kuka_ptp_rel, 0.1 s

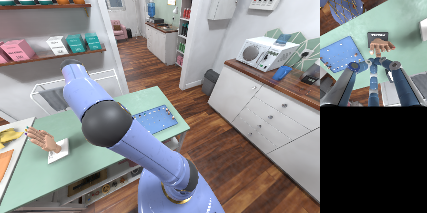R joints -61 31 -49 75 23 84 -24, 492 246 287, 0 -1 -100, 79 61 0, 0, tips 0 -5 147, 7 5 147, -9 6 147. Torso joints 526. Base. Camera 12 117 731, 62 -30 -72, -43 -90 0

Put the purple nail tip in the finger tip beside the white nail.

PTP_REL {A1 -0.08, A2 0.35, A3 0.29, A4 0.51, A5 0.19, A6 -0.79, A7 0.10}
GRIP(0.0)
